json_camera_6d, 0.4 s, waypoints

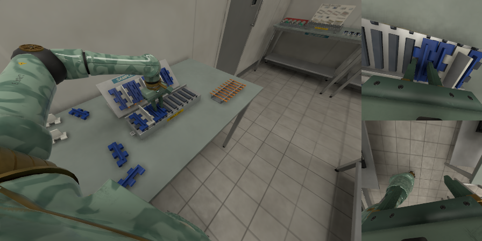R 544 161 177, 0 66 75, 90 33 -29, 110. L -116 -71 618, 1 66 76, -71 53 -45, 28. Base. Head 26 49. Camera 1339, 0 -66 -75
{"right": {"position": [0.544, 0.161, 0.177], "rotation": [0.437, -0.678, 0.591, 0.899, 0.329, -0.288], "gripper": 0.110}, "left": {"position": [-0.116, -0.071, 0.618], "rotation": [0.701, 0.533, -0.474, -0.713, 0.534, -0.453], "gripper": 0.028}, "base": [0.000, 0.000, 0.000], "head": [0.451, 0.848]}

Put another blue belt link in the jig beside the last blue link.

{"right": {"position": [0.544, 0.161, 0.177], "rotation": [0.437, -0.678, 0.591, 0.899, 0.329, -0.288], "gripper": 0.110}, "left": {"position": [-0.139, -0.095, 0.579], "rotation": [0.643, 0.574, -0.506, -0.766, 0.489, -0.418], "gripper": 0.028}, "base": [0.000, 0.000, 0.000], "head": [0.451, 0.848]}
